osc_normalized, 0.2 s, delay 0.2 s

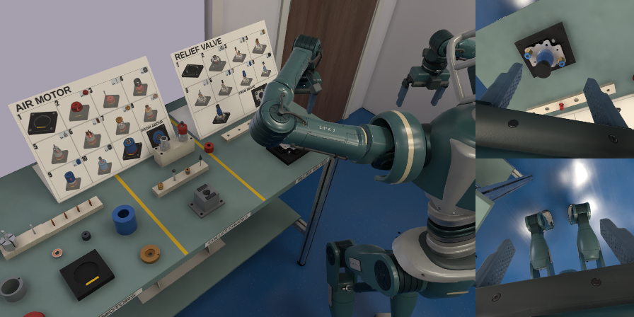R 352 -27 182, 0 0 -100, 0 -100 0, 110. L 316 390 191, 0 0 -100, 0 100 0, 80. Base. Camera -625 709 920, 71 -12 -70, -11 -99 5

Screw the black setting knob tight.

[0.000, 0.000, 0.000, 0.000, 0.000, 0.000, -1.00, -0.137, 0.079, 0.056, -0.001, -0.011, -0.002, -0.77, 0.000, 0.000, 0.000]
